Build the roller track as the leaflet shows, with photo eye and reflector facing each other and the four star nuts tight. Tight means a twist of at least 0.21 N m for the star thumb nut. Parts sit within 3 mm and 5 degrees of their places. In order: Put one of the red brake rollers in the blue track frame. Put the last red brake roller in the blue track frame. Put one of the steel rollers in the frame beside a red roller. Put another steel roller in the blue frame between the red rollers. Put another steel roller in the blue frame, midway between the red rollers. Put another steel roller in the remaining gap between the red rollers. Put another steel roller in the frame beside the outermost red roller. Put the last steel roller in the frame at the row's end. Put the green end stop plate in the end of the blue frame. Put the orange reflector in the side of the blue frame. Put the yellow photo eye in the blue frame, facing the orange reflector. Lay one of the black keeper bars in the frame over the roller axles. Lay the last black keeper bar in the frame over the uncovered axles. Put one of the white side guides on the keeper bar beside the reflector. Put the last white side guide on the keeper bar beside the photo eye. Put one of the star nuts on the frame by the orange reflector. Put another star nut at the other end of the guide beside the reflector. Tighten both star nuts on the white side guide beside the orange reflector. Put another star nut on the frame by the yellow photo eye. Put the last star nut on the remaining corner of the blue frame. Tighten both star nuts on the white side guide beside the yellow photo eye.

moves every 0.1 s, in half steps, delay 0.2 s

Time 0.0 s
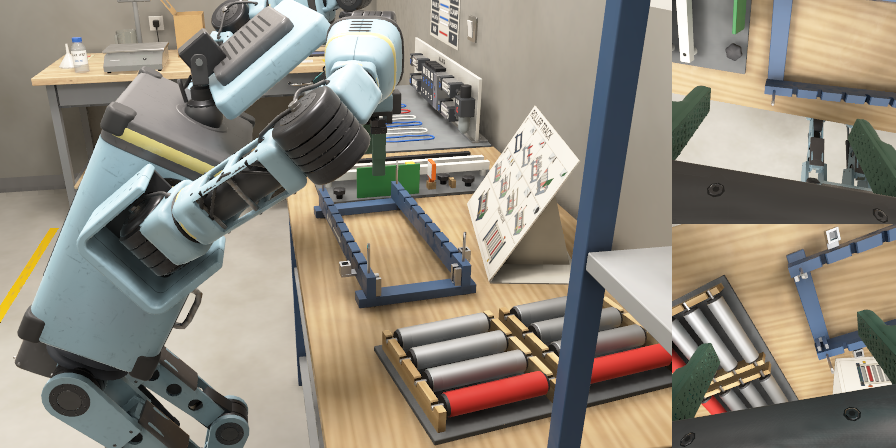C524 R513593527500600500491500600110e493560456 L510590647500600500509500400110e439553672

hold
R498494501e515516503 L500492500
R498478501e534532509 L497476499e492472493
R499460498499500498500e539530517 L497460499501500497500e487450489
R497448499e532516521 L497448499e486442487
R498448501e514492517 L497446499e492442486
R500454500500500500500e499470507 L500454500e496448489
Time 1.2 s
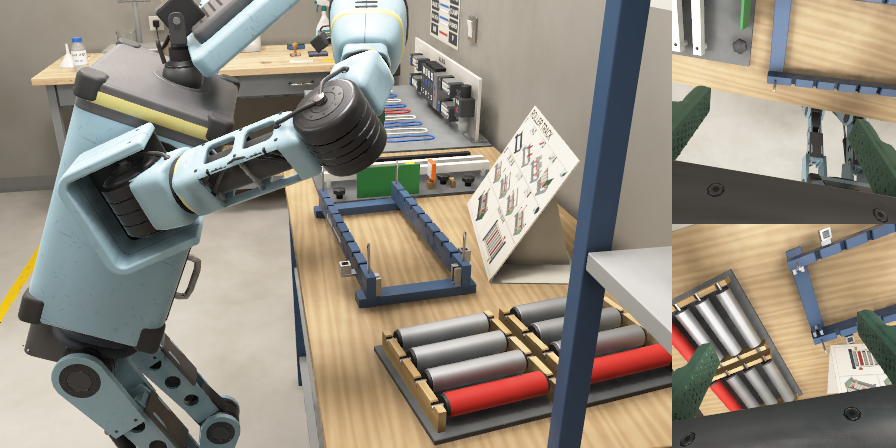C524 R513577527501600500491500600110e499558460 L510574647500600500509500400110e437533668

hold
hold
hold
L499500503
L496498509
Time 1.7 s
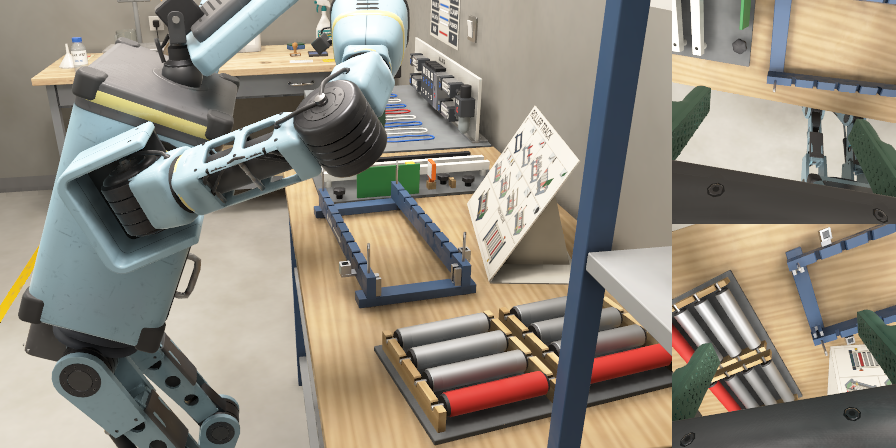C524 R513577527501600500491500600110e499559460 L510575647500600500509500400110e437533668

L490496515500498500500
L486496521501496497500e481500506
L482496526e474500507
L480496529499498498500e472504511
L476496536499496498500e469506514
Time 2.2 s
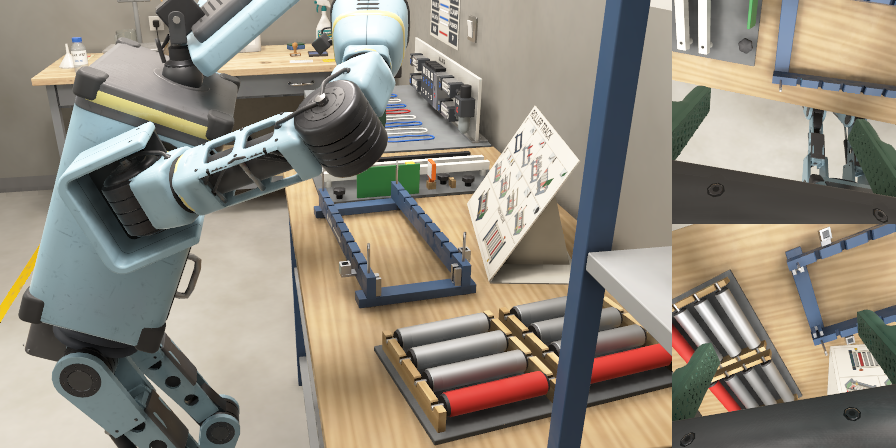C524 R513578527501600500491500600110e499559460 L508574651501600500511500401110e434534669

L472498540499496498500e464508517
L468500542499496498500e460512519
L465502544498496496500e458516518
L460506544496496497500e454520520
L458508544496496497500e455524522
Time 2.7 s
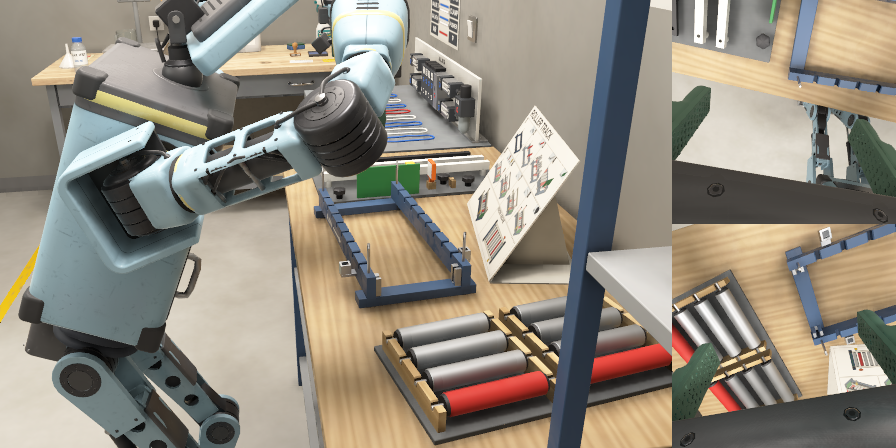C524 R513577527501600500491500600110e499558460 L500574661503600499514498401110e425536673

L458514544495498498500e455526522
L458520541495500498500e458532523
L460524535493502499500e458536523
L460530531492502498500e460540522
L462534527492504498500e462546523
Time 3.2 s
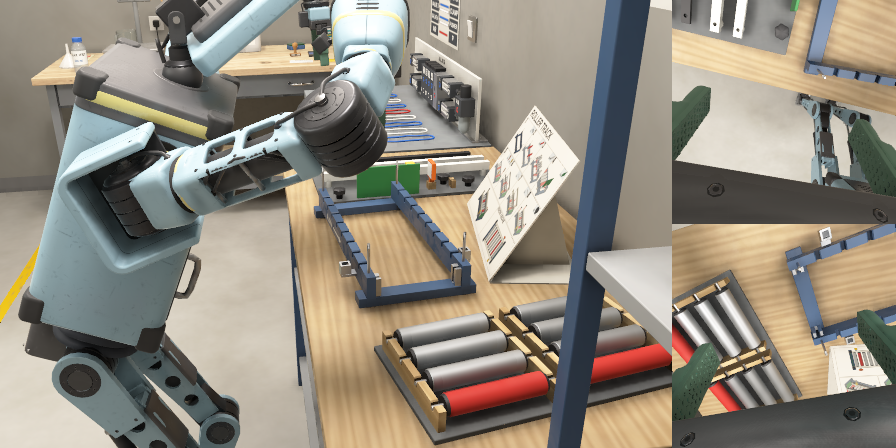C524 R513577527501600500491500600110e499559460 L489578673506600494515493401110e413543680

L466538521490508499500e469550523
L473542513488510500500e476552522
L478544505490512499500
L484546500490514499500
L489546492490518499500e496558518
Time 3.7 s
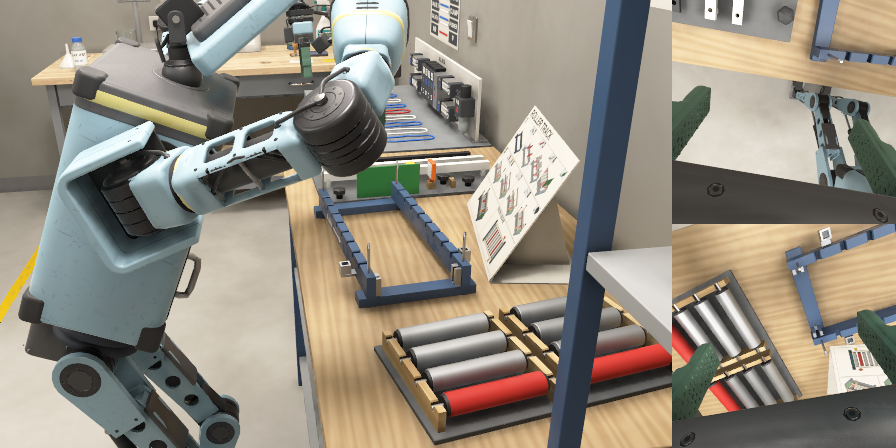C524 R513577527501600500491500600110e499558460 L480588678507598484508483402110e403556686

L496546484490520499500e505560518
L501544477492522498500e513556516
L507540471492524498500e515558515
L510536465494528497500e527552512
R500500500498500501500 L515532460495530496500e533546510
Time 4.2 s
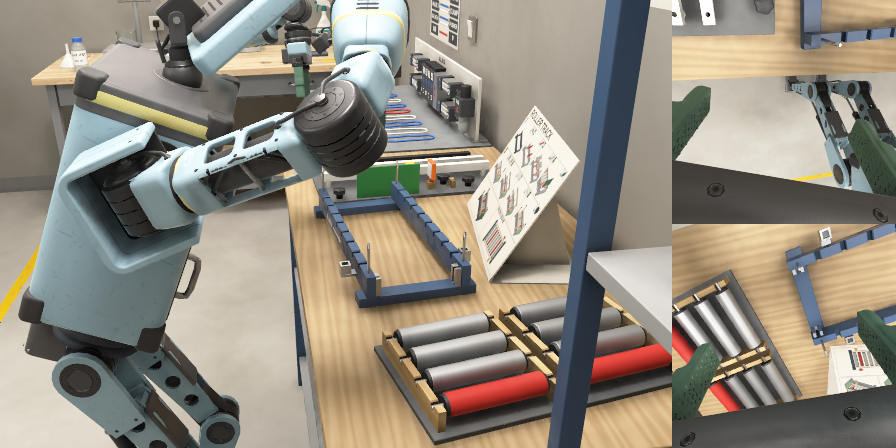C524 R513577527501600500491500600110e499559460 L478601674505596474490474404110e402572691

R500500500 L518526458498530496500e537542509
L519522455500530496500e543534508
L520516453502532495500
L520514453502532495500
Re498500501 L520508453504532495500e547516499
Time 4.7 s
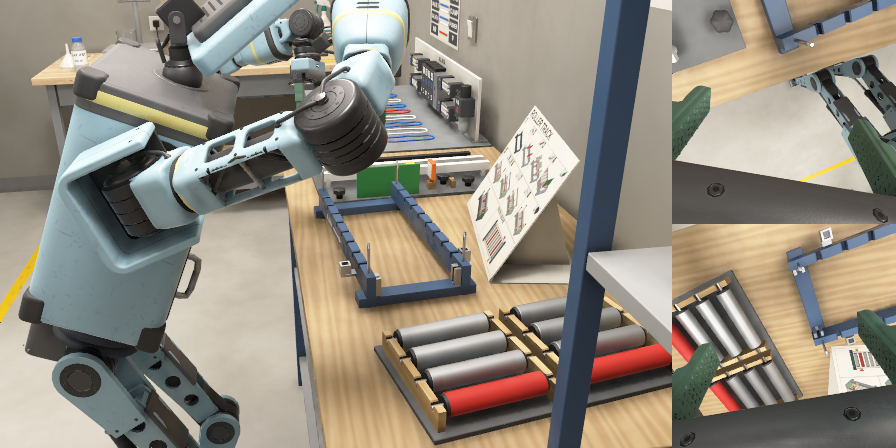C524 R513577528500600499491501600110e499558460 L483608663501596470462473412110e411585694

L519504455506532494500e547506499
L517502456508530493500e548500497
L516502457509528495500e545498496
L513494461511528494500e545494494
L511494466511526494500e539488492
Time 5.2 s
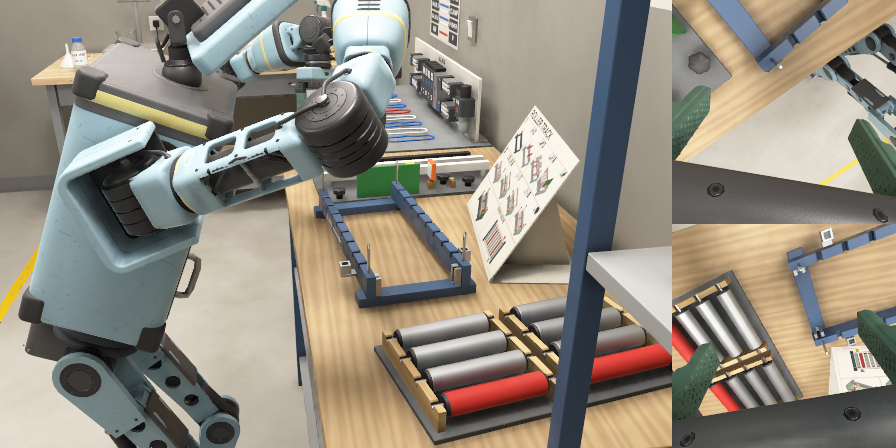C524 R513578527500600499491501600110e500559460 L488610650497597476436480426110e424589693

L510496467511524496500e537488493
Re496496497 L510492472511522496500e534484491
L507494476511520496500e530486493
L505492479511520496500e525478491
L504494482510516497500e519484494
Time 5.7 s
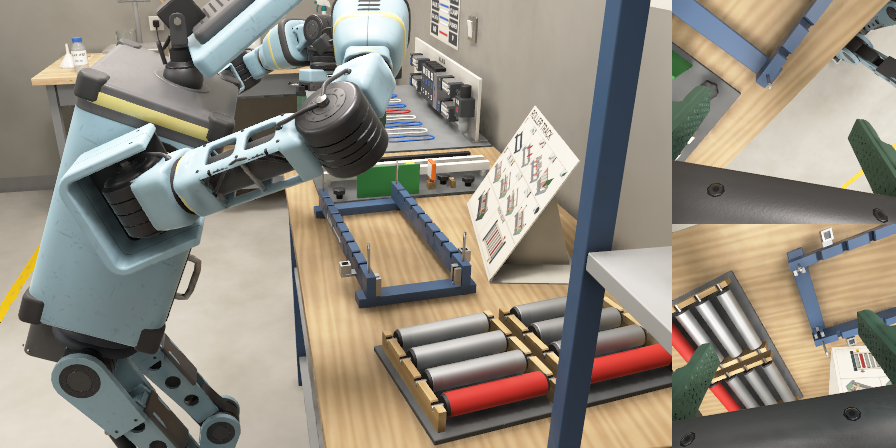C524 R513577527500600499491501600110e500559460 L491608641498599488419491442110e435586691

L505492484510514497500e519486494
L502498487508512498500e517488493
L501494490508510498500e511488496
L501496493506508499500e511486494
L502498495
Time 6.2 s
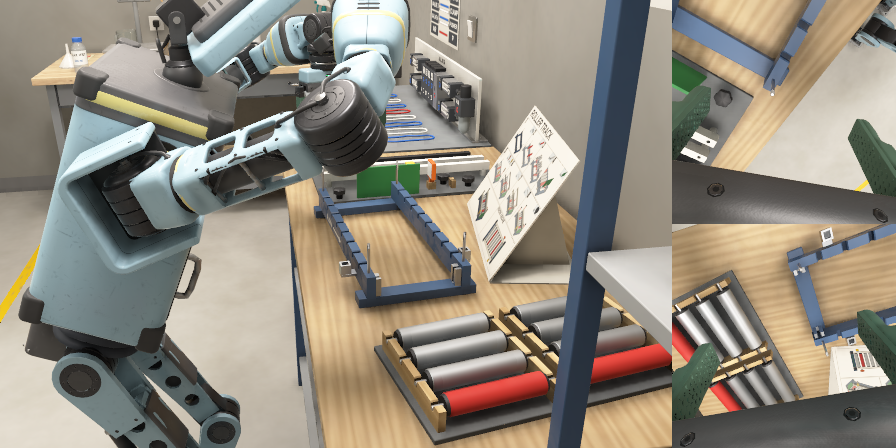C524 R513577527500600499491501600110e499558460 L492607637499600497412498453110e441581689

L503498496502502499500
hold
hold
hold
B505503506
B516510518
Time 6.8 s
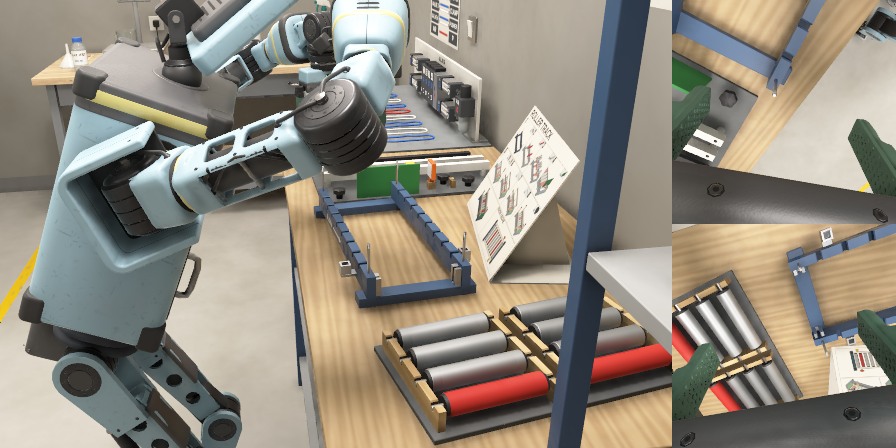C524 R513577527500600499491501600110e499558460 L492606636500600500410500456110e443579688

B528519532
B538527543
B542530548
B541528546
B533523537
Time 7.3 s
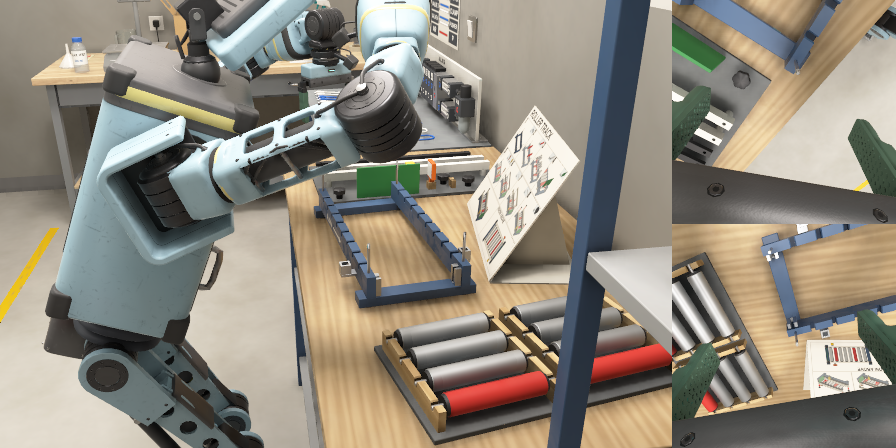C524 R524577545501600500483500598110e516558477 L494606651500600500414500448110e440579699

B521514524
B508505510
hold
hold
hold
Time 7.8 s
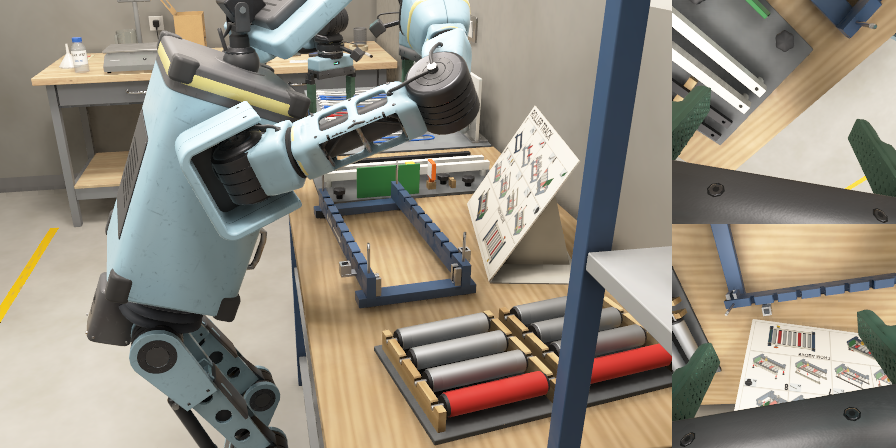C524 R538578572500600499471501596110e538558503 L496607674500600500421499439110e436579714

hold
hold
hold
hold
R500500500500542500460e479458482
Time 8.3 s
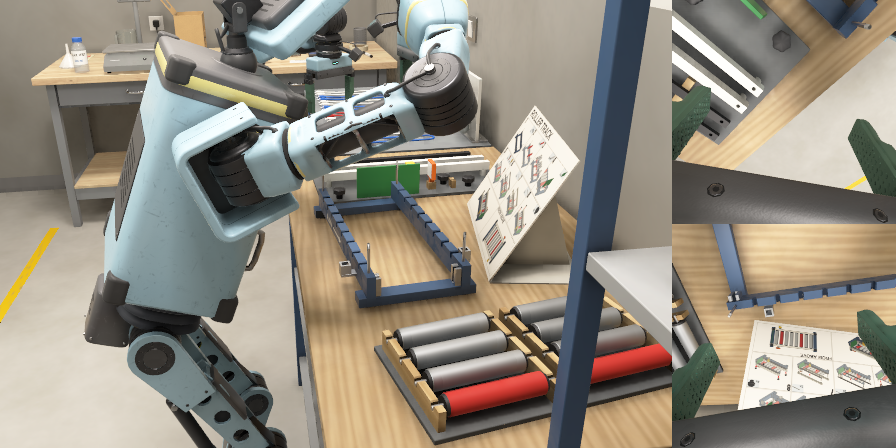C524 R537577571500600499471501596110e537558502 L495606673500600500421500439110e436579714

R501500502500584500460e457420471
R500498500500598500460e460432476
R499500498500600500460
R502500499502600499473
R502500499502594499500e482476492
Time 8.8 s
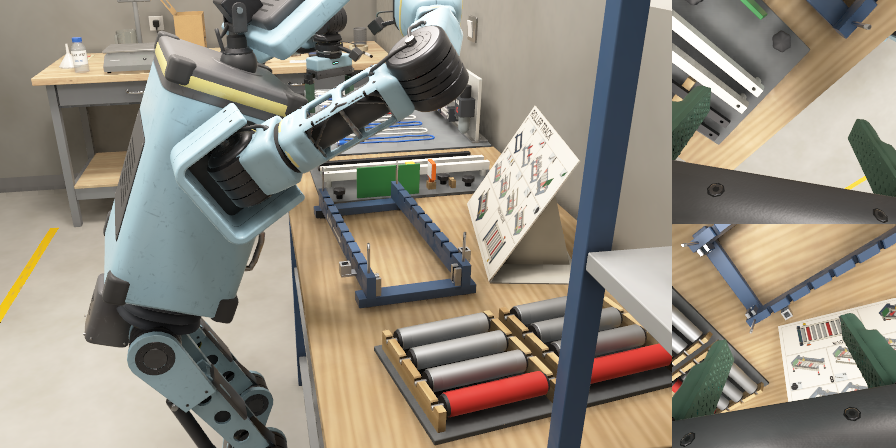C524 R537577571500600499521501598079e531547498 L495606673500600500421500439110e436579714

R500500500500572500500
R501500497500548500500
R510508485500530500500e504510486
R523518467500522500500e507520471
R537528446500526500500e502522453
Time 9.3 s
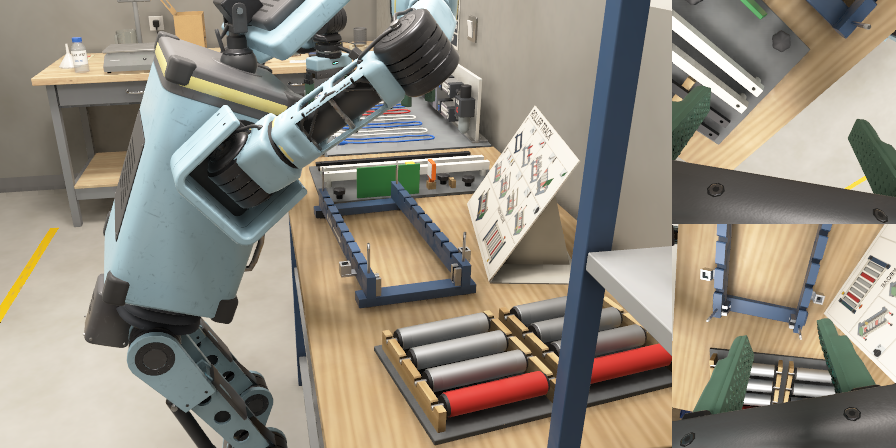C524 R537577570500600500582500557052e527542496 L495606673500600500421500439110e436579714

R545534432500534500500e498524442
R548538429500536500500e495526441
R548538429500536500500
R550538429499538498500
R549538428499538498500
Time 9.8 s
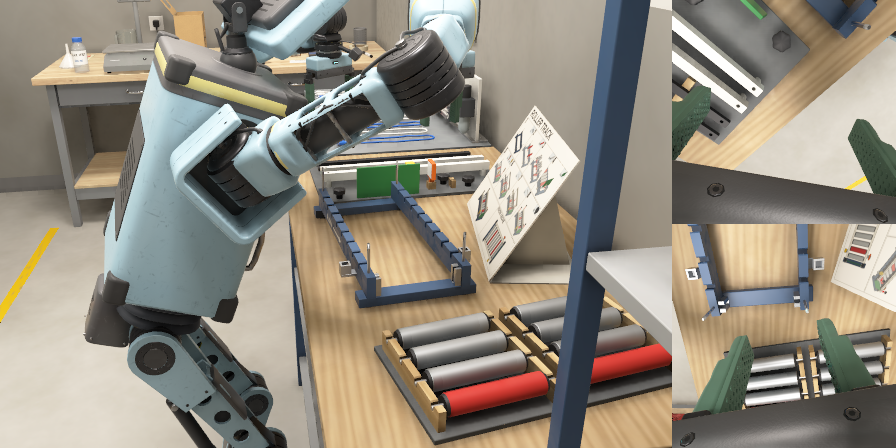C524 R547585556500600500595500532052e527548483 L495606672500600500421500439110e436579714

R549538428500538500500
R549538428500538500500
R549538428500538500500e488526461
R549538428499536498500e485520465
R548536429499536498500
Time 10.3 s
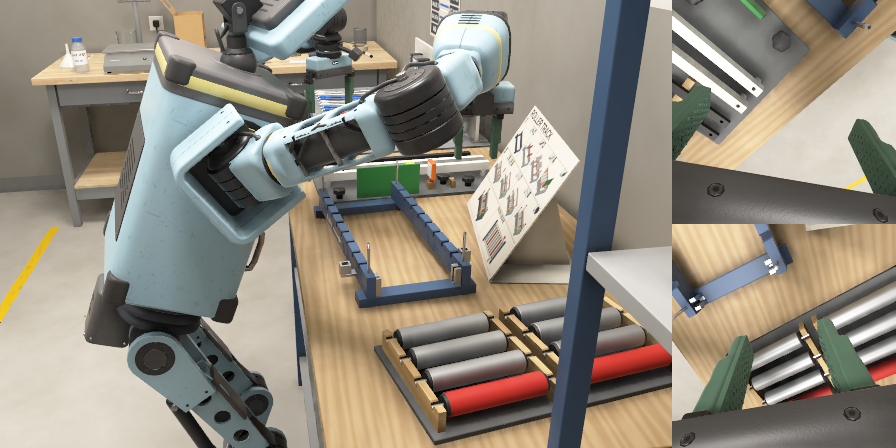C524 R561596536500600500600500496052e525557469 L495606672500600500421500439110e436579714

R550536429500538500500
R549538428500538500500
R549540428499538498500
R549538428499538498500
R549538428498538501500e497514490
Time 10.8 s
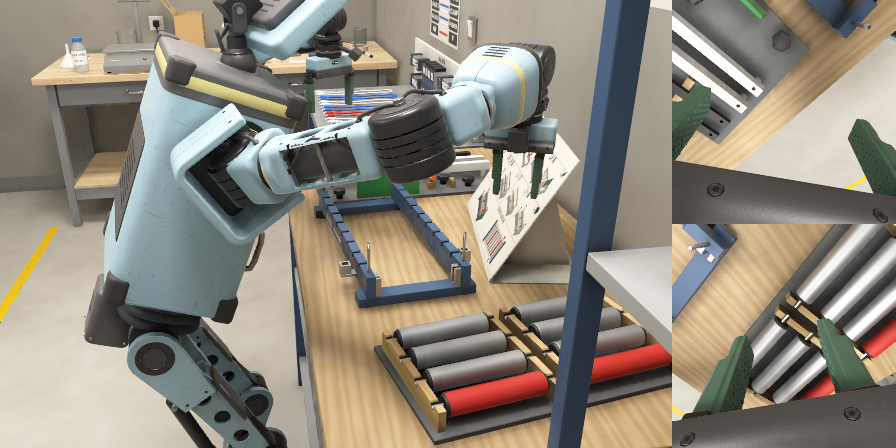C524 R575606516500600500592500461052e522564461 L495606673500600500421500439110e436579714

R549538428500536500500
R549538430499536498500
R548540429499538498500
R549538428499538498500
R549538428500538500500
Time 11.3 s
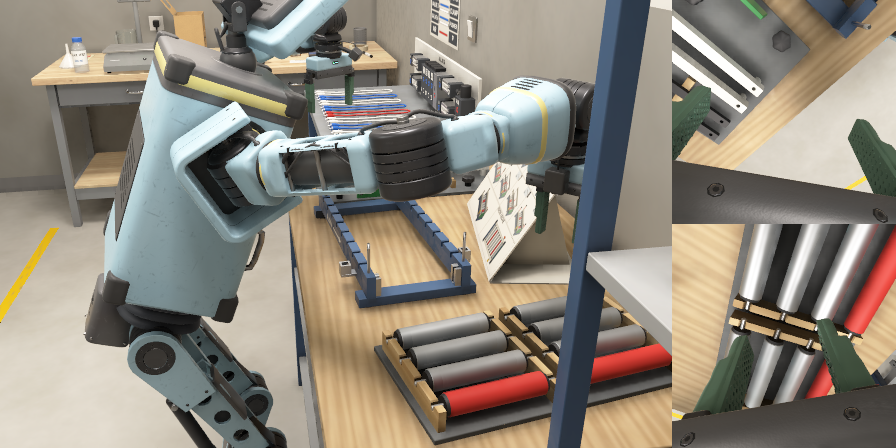C524 R589617496500600500572500431052e522569458 L495606672500600500421500439110e436579714

R550542429500538500500
R550552432499536498500
R546562434499534498500
R536574449499526498500
R525580466499518498500
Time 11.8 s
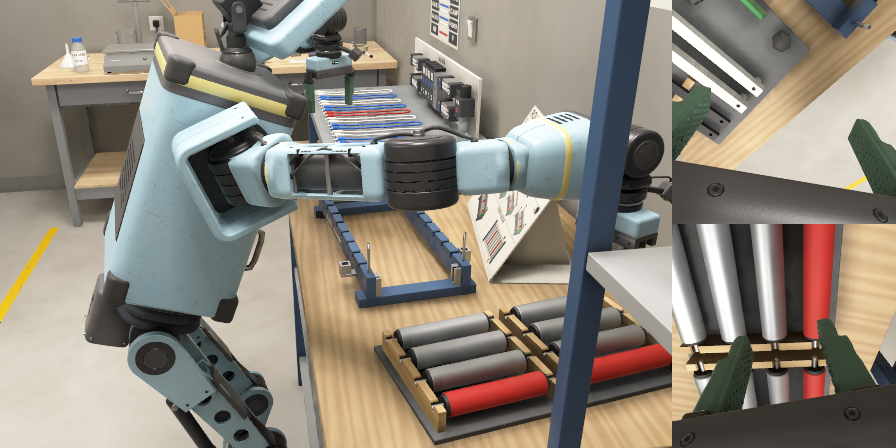C524 R602628477500600501543501410052e526575462 L495606673500600500421500439110e436579714

R512566484
R504542498
R501520502
R501506502500500500500
hold
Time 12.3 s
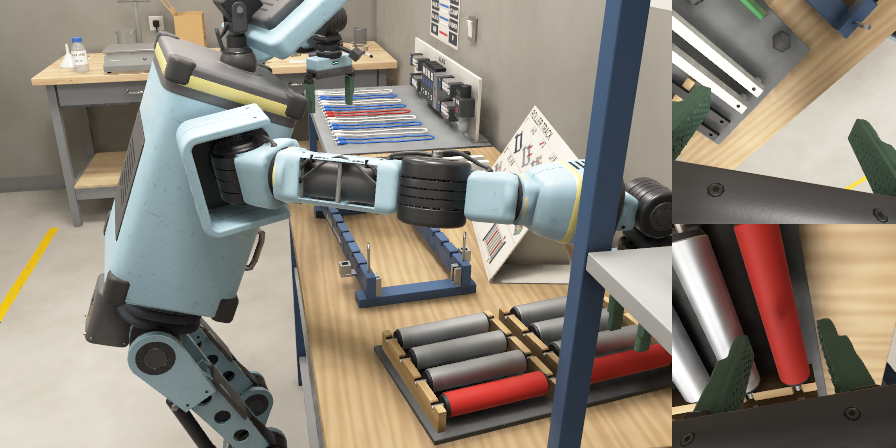C524 R608646469500600501529501404052e531584466 L495606672500600500421500439110e436579714

hold
R500516504e504502503
R499534507e507508505
R499548507
R501550502
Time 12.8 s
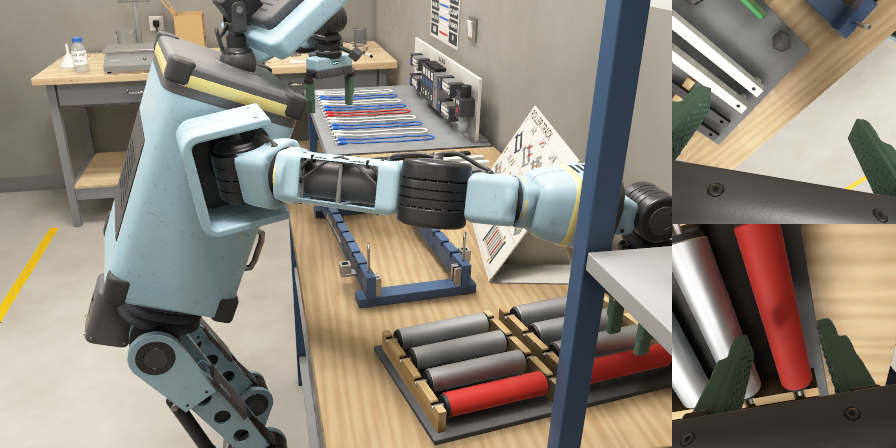C524 R608648469501600501529500404052e531584467 L495606672500600500421500439110e436579714

R500542500
R500528500
R500514500
hold
R500502500
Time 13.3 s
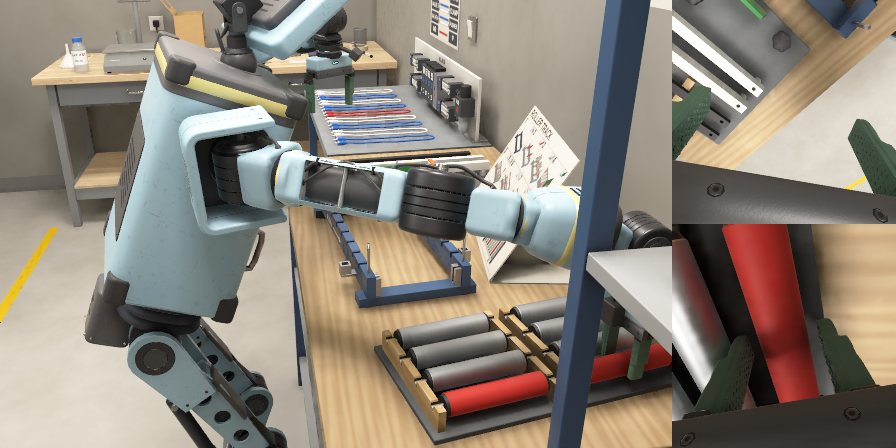C524 R608659470500600501529501404052e532589469 L495606672500600500421500439110e436579714

R500502500500500500474
hold
hold
hold
hold
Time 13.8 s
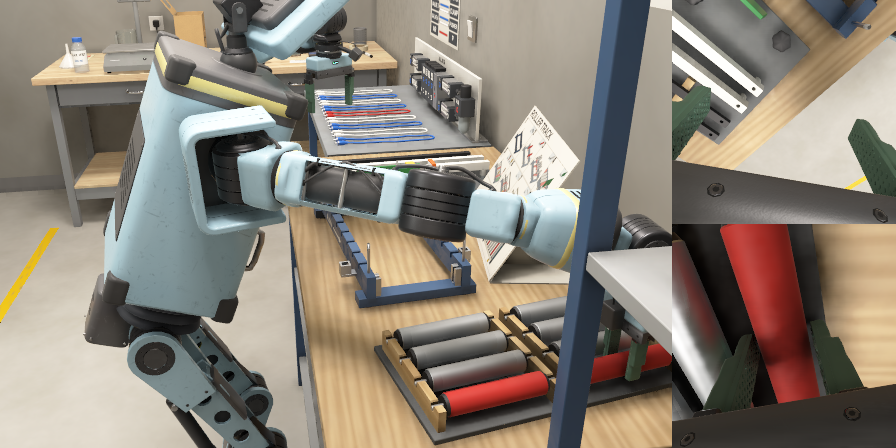C524 R608660470501600501529501404036e532590469 L495606672500600500421500439110e436579714

hold
R498476501
R498448501
R501416502500500500500
R497398506
R484394520
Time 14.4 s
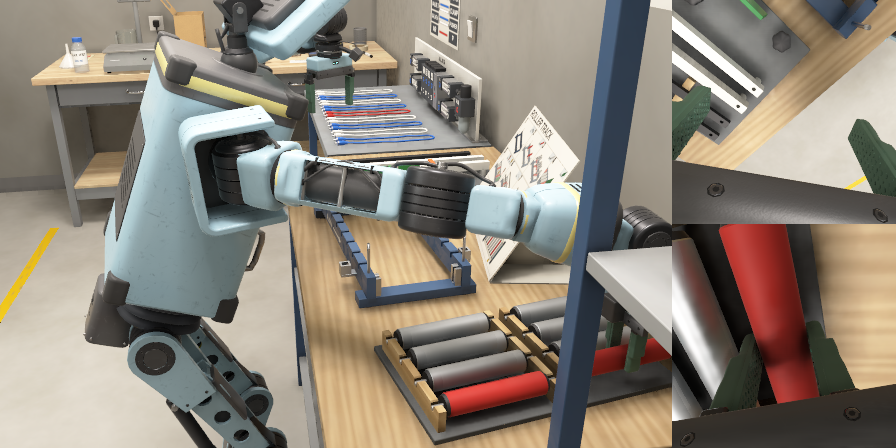C524 R608655470501600501529500404036e532587467 L495606672500600500421500439110e436579714

R468408538500502500500
R450436559e466460462
R436464576501502502500e468474463
R431486583501502502500e473488471
R430496586501502502500e476494477
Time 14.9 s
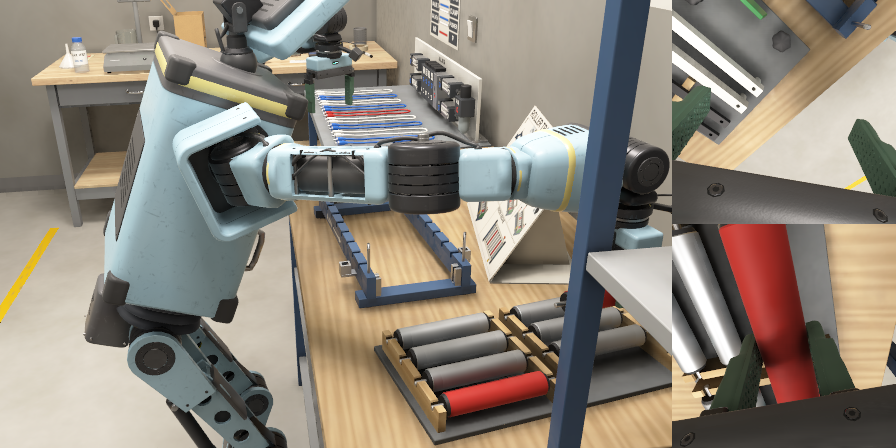C524 R601631478501600500528500404036e526575461 L495606672500600500421500439110e436579714

R430498588e482494485
R428500589501502502500e488492491
R429500587501504502500e494490497
R429498587
R429500587501502502500
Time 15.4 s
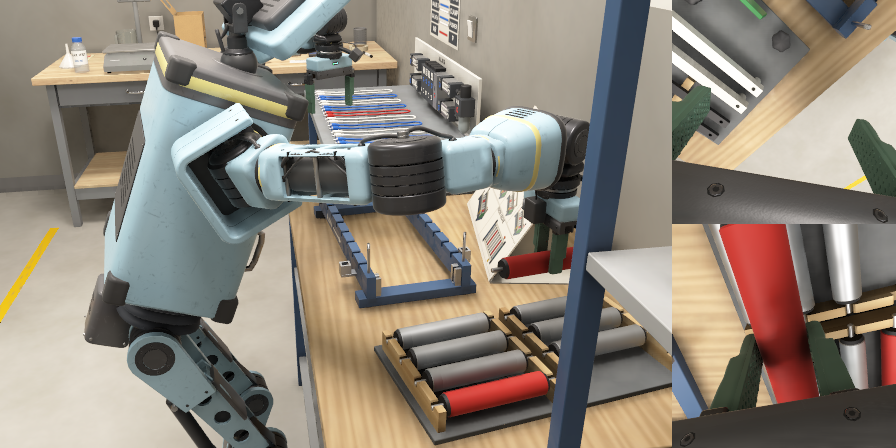C524 R582629501500600499527499404036e520573455 L495606672500600500421500439110e436580714

R429500587
R430500588502502499500e516482525
R430500588e520478532
R429498587501502502500e524478539
R429498587501504502500e528480546
